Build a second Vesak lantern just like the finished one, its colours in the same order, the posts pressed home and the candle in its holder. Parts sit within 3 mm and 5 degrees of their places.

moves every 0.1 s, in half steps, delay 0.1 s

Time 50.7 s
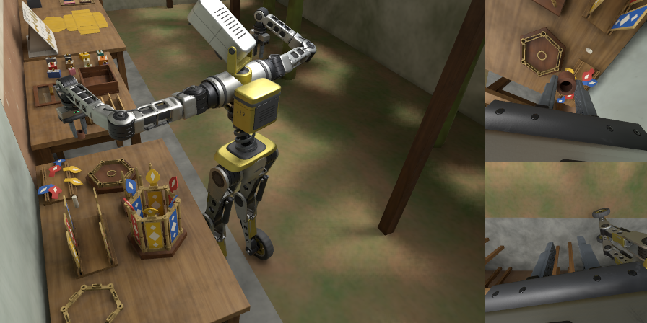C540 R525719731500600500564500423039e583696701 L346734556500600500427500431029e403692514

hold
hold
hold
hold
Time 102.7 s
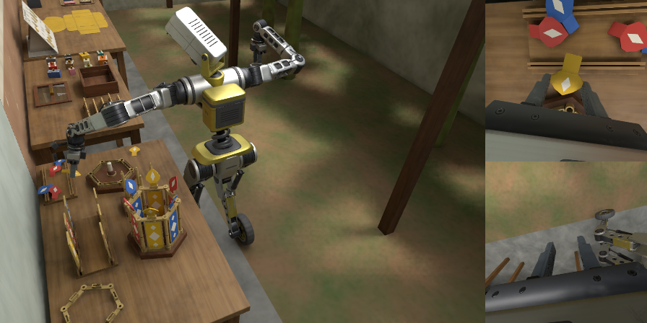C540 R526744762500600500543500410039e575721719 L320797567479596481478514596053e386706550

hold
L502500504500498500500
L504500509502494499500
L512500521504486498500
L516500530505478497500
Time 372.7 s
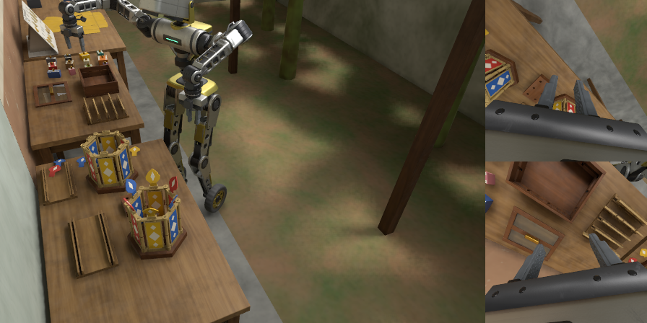C540 R278729739500600500596500472077e320679797 L460733587500600499590500457030e503654640

B500500583
B500500581
B500500579
B500500576
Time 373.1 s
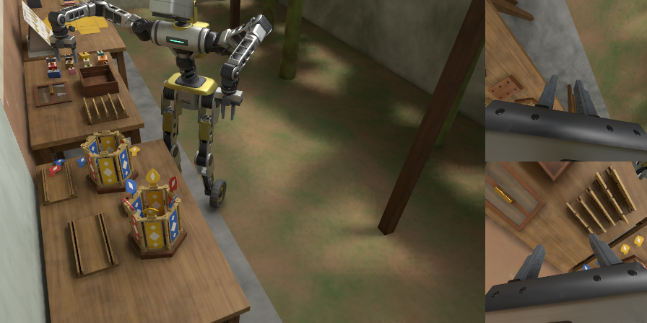C540 R281729701500600500600500497077e308679768 L495733599500600499598500480030e523654661

B500500573
B500500570
B500500567
B500500564
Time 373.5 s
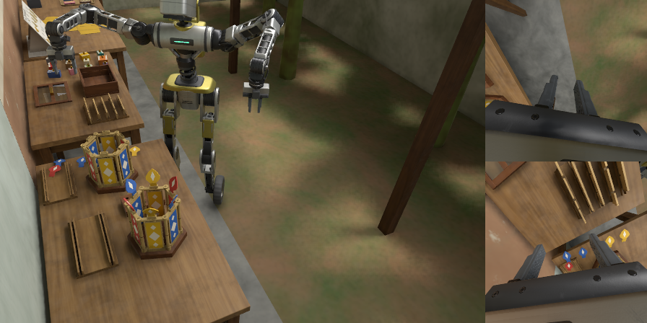C540 R292729670500600500598500518077e303679740 L523733616500600499600500502030e537654683

B500500561
B500500557
R500500502 B500500553
B500500548
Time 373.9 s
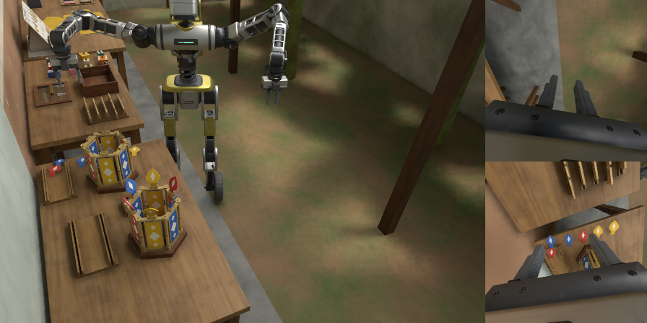C540 R306729646500600500593500536077e304679717 L543733635500600499598500520030e544654703

B500500544
B500500539
L499500498 B500500535
B500500530
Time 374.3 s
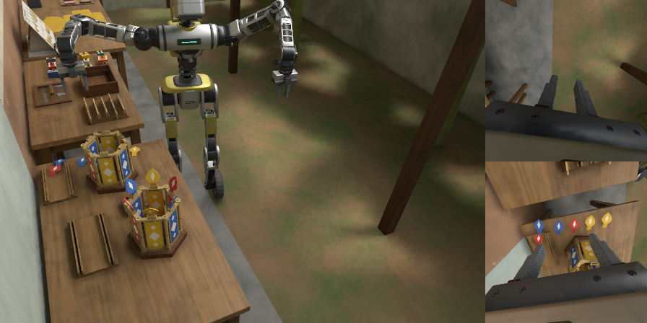C540 R318729630500600500588500548077e307679701 L555733651500600499594500533030e547654719

B500500526
R497500501 B500500521
B500500516
L498500499 B500500511
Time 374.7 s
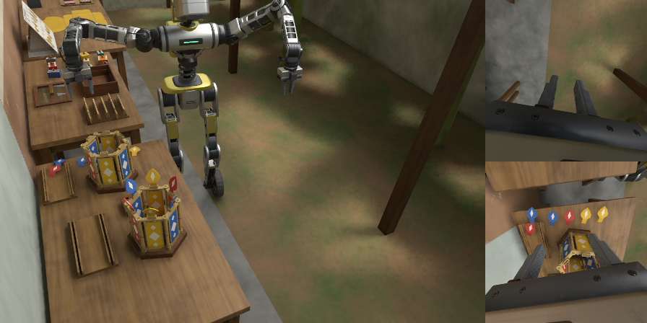C540 R327729621500600500584500555077e310679691 L561733660501600499592500540030e548654728

hold
hold
hold
E492494
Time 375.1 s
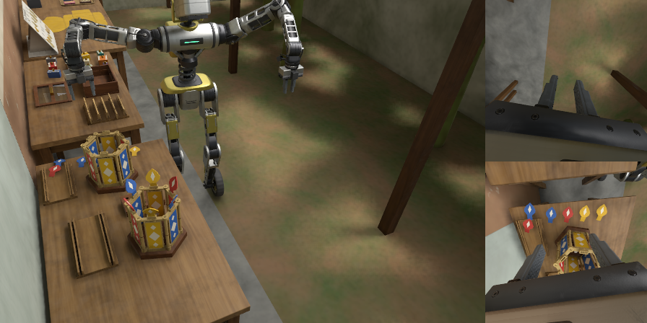C540 R329729620500600500582500557077e311679689 L562733663501600499591500542030e548654730

E469477
E436452
E403426
E379408
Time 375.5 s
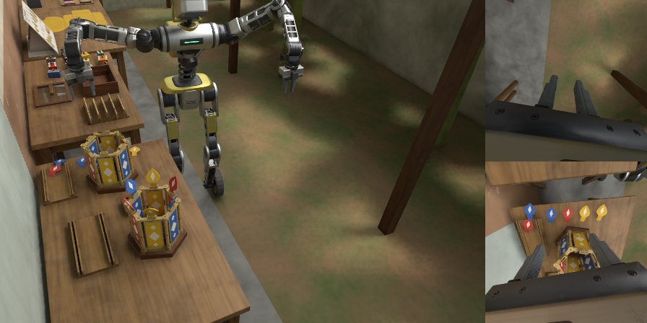C540 R329729620500600500582500557077e311679689 L562733663501600499591500542030e548654730

E370400
E377406
E400423
R502500499 L501500502 E435450
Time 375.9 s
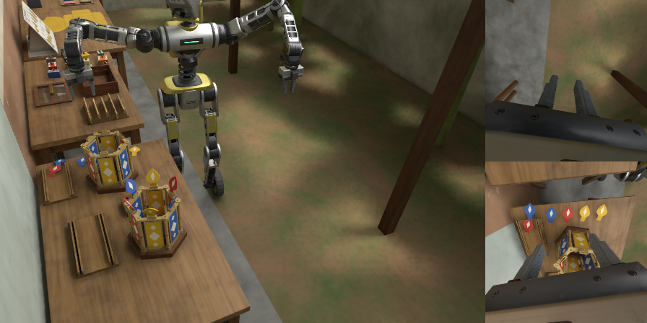C540 R329729620500600500582500557077e311679689 L562733663501600499591500542030e548654730

hold
hold
hold
hold
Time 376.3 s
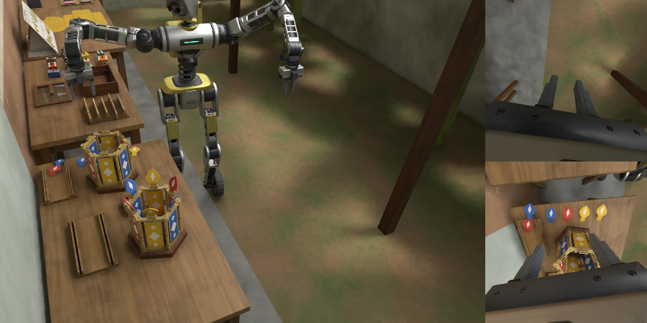C540 R329729620500600500583500556077e311679689 L562733663501600499591500542030e548654730

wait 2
R498502501
R498506501498502501492
R498518501494508501500
R498534501491512500500
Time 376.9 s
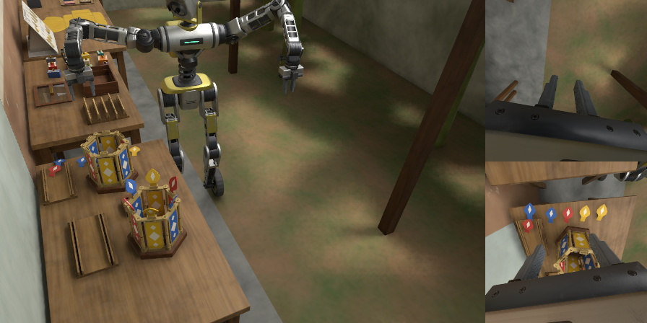C540 R329729620500600500583500556069e311679689 L562733663501600499591500542030e548654730

R498554501487516498500
R502570499486516496497
R503578496488516495507
R503580496488516495500
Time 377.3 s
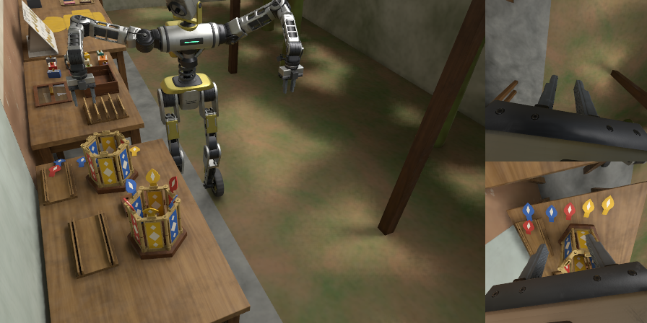C540 R329740620501600492588503547066e311677694 L562733663501600499591500542030e548654730

R503582496486514494500
R504582498486512494500
R505580497486512494500
R506580494485512492503
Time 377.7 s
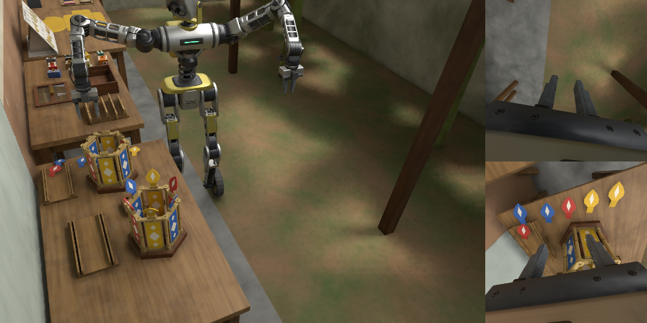C540 R329758619503598482593503537066e311677694 L562733663501600499591500542030e548654730

R506580494485512492500
R504582495486512494495
R504582495486512494500
R504582495486512494500
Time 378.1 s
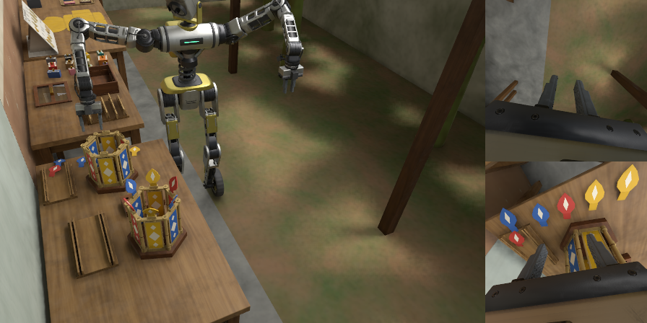C540 R331775618506596472596502528068e311680689 L562733663501600499591500542030e548654730

R505578497488512495500
R505576497491510496500
R505570497492506498500
R504562498495504498500
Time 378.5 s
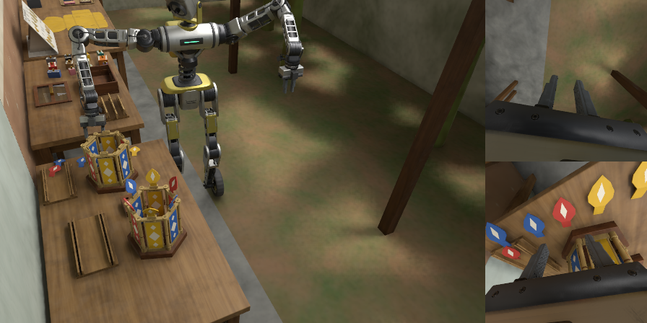C540 R332792617507593463598500520064e311687682 L562733663501600499591500542030e548654730

R503550496
R501538497
R499526498500502500500
R498516501
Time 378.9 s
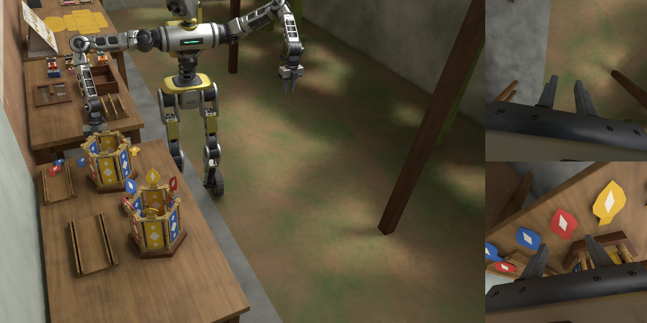C540 R332803617507592461598500519064e313694677 L562733663501600499591500542030e548654730

hold
hold
hold
R502502499
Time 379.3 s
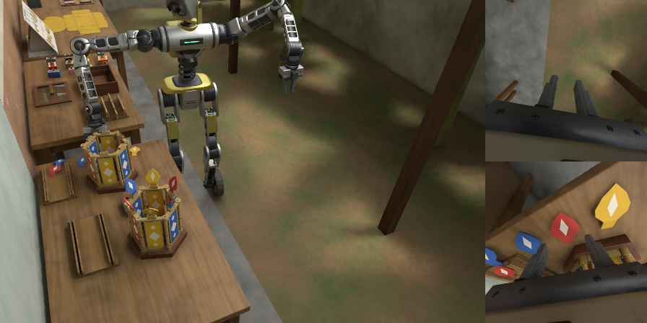C540 R332806617507592461598500518064e313695676 L562733663501600499591500542030e548654730

R502506499
R502512499
R500518500
R501522502
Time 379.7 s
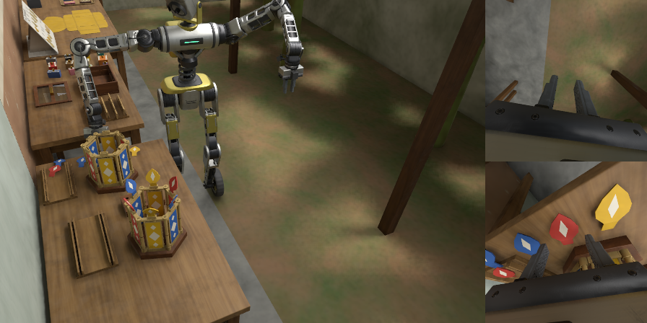C540 R332807617507592460598500518064e314696675 L562733663501600499591500542030e548654730

R501522502499500498500
R500520500
R500518500
R500514500
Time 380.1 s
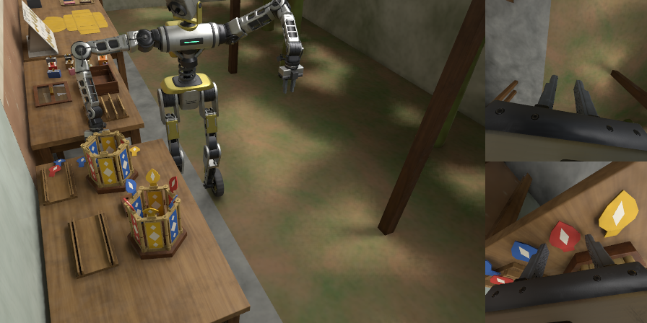C540 R333812617508591460598499518064e315699673 L562733663501600499591500542030e548654730

R499508498
R500506500
hold
R500502500
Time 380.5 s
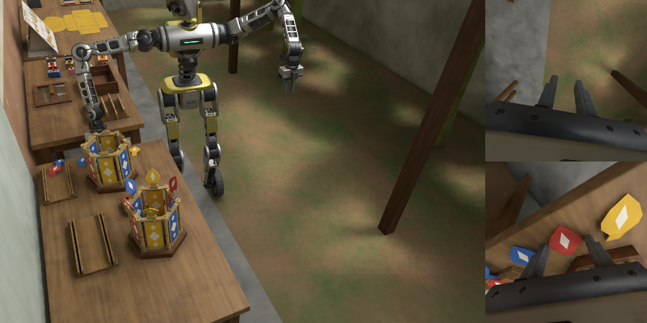C540 R333814617508591460598499518064e315701672 L562733663501600499591500542030e548654730

hold
hold
R500500500500500500496
hold
R500500500500500500496
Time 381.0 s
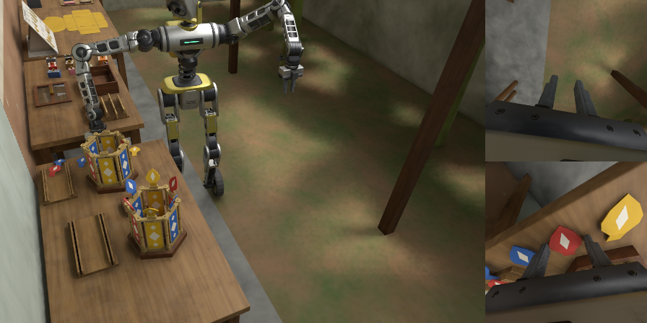C540 R333814617508591460598499518060e315701672 L562733663501600499591500542030e548654730

hold
R500500500500500500496
hold
R500500500500500500496
